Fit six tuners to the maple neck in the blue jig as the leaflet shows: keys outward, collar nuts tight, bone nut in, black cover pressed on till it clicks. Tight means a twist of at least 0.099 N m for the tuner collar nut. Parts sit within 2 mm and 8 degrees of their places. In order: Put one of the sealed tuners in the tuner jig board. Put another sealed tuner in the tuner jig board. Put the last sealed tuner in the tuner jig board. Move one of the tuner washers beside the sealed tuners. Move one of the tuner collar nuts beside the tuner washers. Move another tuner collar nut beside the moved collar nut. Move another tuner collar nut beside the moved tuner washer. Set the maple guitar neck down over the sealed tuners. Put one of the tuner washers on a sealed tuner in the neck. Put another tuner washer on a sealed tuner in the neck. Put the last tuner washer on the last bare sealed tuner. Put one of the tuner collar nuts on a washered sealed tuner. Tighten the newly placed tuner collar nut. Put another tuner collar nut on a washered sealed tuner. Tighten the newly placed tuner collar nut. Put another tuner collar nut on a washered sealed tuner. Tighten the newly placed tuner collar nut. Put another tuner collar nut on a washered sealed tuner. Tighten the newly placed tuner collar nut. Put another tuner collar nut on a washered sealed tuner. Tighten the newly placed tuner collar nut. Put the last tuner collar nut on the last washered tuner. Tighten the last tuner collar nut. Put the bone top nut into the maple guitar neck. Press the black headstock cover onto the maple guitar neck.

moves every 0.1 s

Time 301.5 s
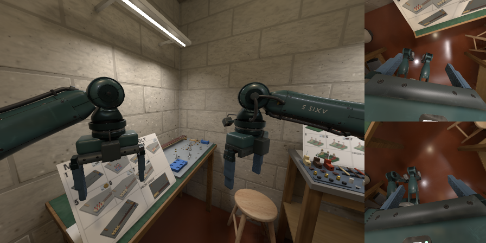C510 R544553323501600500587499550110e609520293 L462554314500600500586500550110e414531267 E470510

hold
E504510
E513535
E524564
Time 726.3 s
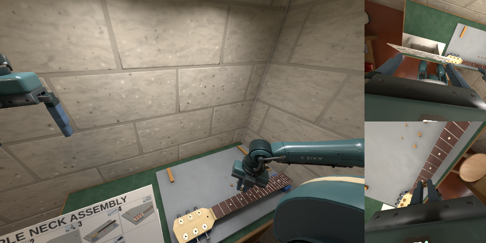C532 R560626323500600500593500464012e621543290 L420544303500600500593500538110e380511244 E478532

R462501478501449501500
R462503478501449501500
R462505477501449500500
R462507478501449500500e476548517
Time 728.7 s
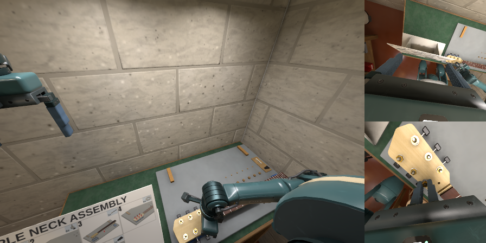C532 R523647301500600500518500598012e597587302 L420544303500600500593500538110e380511244 E478532

R500505500
R500504500
hold
hold
R500500500
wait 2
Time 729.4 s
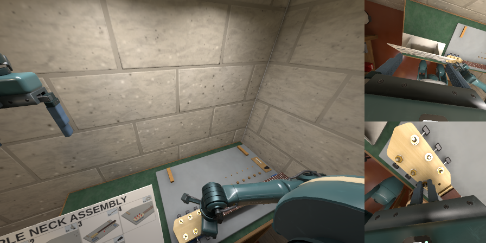C532 R523649301500600500518500598012e597588301 L420544303500600500593500538110e380511244 E478532

hold
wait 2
R500500500500508500500
R500500500500519500500
R500500500499534501500
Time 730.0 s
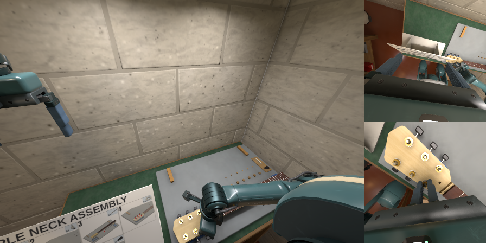C532 R523649301500600500535500594012e597588301 L420544303500600500593500538110e380511244 E478532

R500500500499547501500
R500500500498555500500
R499500500498557500500e499514484
R499500500498556501500
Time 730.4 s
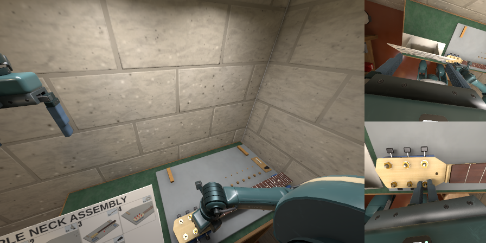C532 R523649301500600500591500542012e597593295 L420544303500600500593500538110e380511244 E478532

R499499500499557501500
R499499500499556500500
R499499501499556501500e495516479
R498499501499556501500
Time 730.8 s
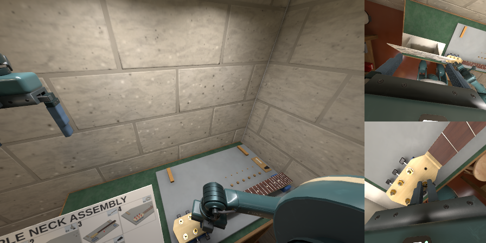C532 R523649301500600500593500464012e596598288 L420544303500600500593500538110e380511244 E478532

R499499501499557501500e496511485
R499499501499556501500e498504494
R498499501499556501500e500499500
R498499501499556501500e500500500
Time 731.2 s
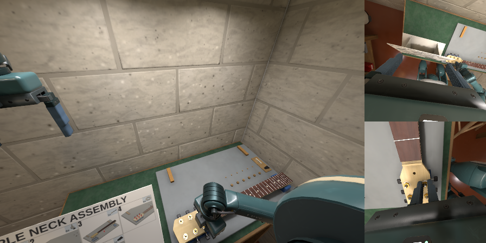C532 R523649301501600500539499408012e595601284 L421544303500600500593500538110e380511244 E478532

R498499501499556501500e500499501
R498499501499557501500e500500500
R498499501499556501500e501499500
R498499501499556501500e500500500
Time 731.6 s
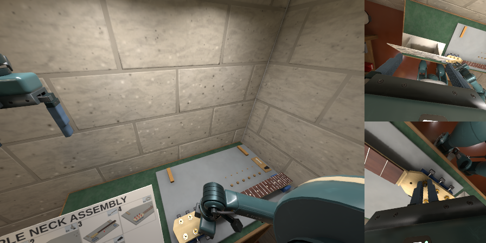C532 R523649301501600499460500409012e595602284 L420544303500600500593500538110e380511244 E478532

R498499501499556501500e501499502
R499499501499556501500e500501500
R499499501499556501500e500501498
R499499501499557501500e499500499
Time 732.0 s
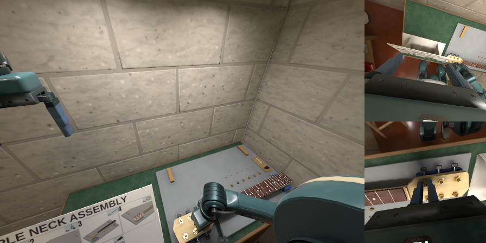C532 R523649301500600499406500466012e595602283 L420544303500600500593500538110e380511244 E478532

R499499501499556501500e500498501
R499499501499556500500e500500502
R499499501499554500500e500499503
R499499501499547501500e500499501
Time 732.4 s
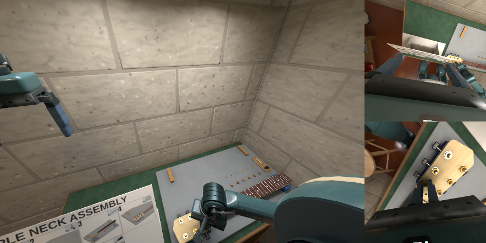C532 R523649301500600500410500543012e595602284 L420544303500600500593500538110e380511244 E478532

R499499501499535501514e501499501
R499500501500512500509
R500500500501489500500
R501501499501467500500
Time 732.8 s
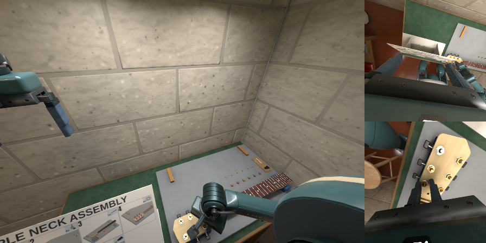C532 R523649301500600500413500549021e595601285 L420544303500600500593500538110e380511244 E478532

R500500499501452500500
R500501500501445500500
R500500500501444500500
R501500500501444500500
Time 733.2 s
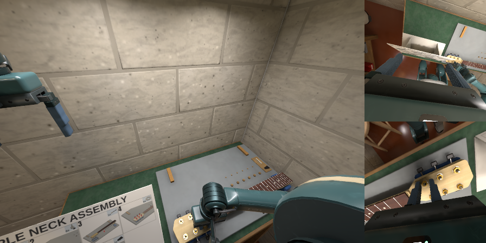C532 R523649301500600500403500474021e597595293 L420544303500600500593500538110e380511244 E478532

R501500499501444500500
R501500499501443500500
R500500500501443500500
R500500500501444500500
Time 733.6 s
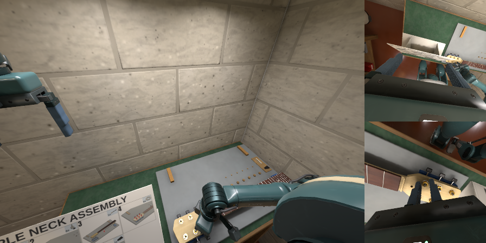C532 R523649301500600500453500412021e597590299 L420544303500600500593500538110e380511244 E478532

R500500500501444500500
R501500499501444500500
R500500499501444500500
R500500500501444500500
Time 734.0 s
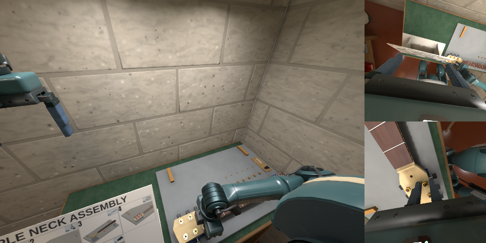C532 R523649301500600500531500405021e597585304 L420544303500600500593500538110e380511244 E478532

R500500500501444501500
R501500500501444501500
R501500500501444500500
R500500500501444500500
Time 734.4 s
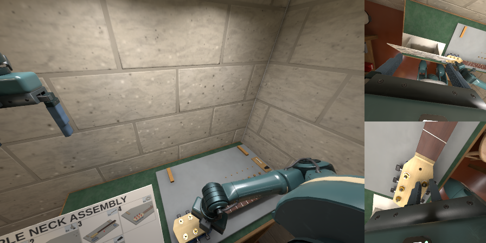C532 R523649301500600500590500456021e596581308 L420544303500600500593500538110e380511244 E478532

R500500500501444500500
R500500500501444500500
R500500499501444500500
R500500499501444500500
